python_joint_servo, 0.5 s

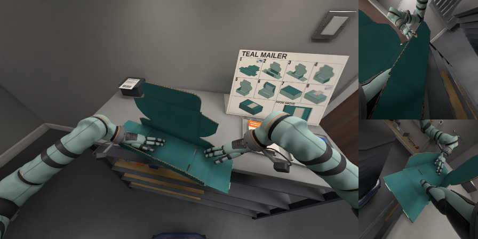R joints 41 58 -18 130 115 -105 20, 406 -182 854, -3 -14 -99, 26 96 -14, 25, tips 47 87 62, 22 121 81, 4 128 86. L joints 42 55 -25 113 109 -78 -12, 472 145 817, 5 -14 -99, -18 97 -15, 25, tips 46 -88 62, 22 -121 81, 4 -129 85. Torso joints 156. Base. Head 0 31. Camera 208 0 1269, 70 0 -71, 0 -100 0
right.servo_j([0.723, 1.017, -0.310, 2.264, 1.999, -1.836, 0.347])
right.gripper.move(0.025)
right.move_thumb(0.047, 0.087, 0.062)
right.move_index(0.022, 0.121, 0.081)
right.move_middle(0.004, 0.128, 0.086)
left.servo_j([0.730, 0.955, -0.437, 1.979, 1.908, -1.370, -0.209])
left.gripper.move(0.025)
left.move_thumb(0.046, -0.088, 0.062)
left.move_index(0.022, -0.121, 0.081)
left.move_middle(0.004, -0.129, 0.085)
torso.move(0.156)
base.move(0.000, 0.000, 0.000)
head.move(-0.001, 0.549)

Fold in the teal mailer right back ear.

right.servo_j([0.710, 1.003, -0.317, 2.257, 1.975, -1.830, 0.334])
right.move_index(0.022, 0.122, 0.080)
right.move_middle(0.004, 0.129, 0.086)
left.servo_j([0.752, 0.956, -0.472, 1.973, 1.893, -1.398, -0.185])
left.gripper.move(0.010)
left.move_index(0.023, -0.121, 0.080)
left.move_middle(0.009, -0.106, 0.104)
head.move(-0.003, 0.549)
